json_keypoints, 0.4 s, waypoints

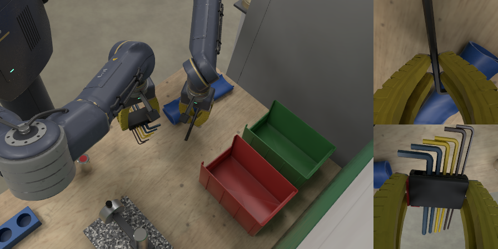R 442 -8 1067, 0 0 -100, -66 -75 0, 72. L 572 120 960, 0 0 -100, -100 -6 0, 7. Camera 729 -486 1929, -15 51 -85, 93 37 6
{"right": {"points": [441.7, -7.4, 1187.4, 472.5, 26.8, 1067.5, 412.0, -42.0, 1067.3]}, "left": {"points": [572.5, 120.3, 1080.1, 558.9, 119.2, 960.1, 586.0, 120.8, 960.1]}}

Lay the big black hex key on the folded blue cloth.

{"right": {"points": [480.7, -47.5, 1127.8, 516.9, -28.4, 1007.8, 444.5, -66.7, 1007.8]}, "left": {"points": [571.2, 203.0, 1075.2, 561.1, 206.7, 955.2, 581.1, 200.2, 955.2]}}
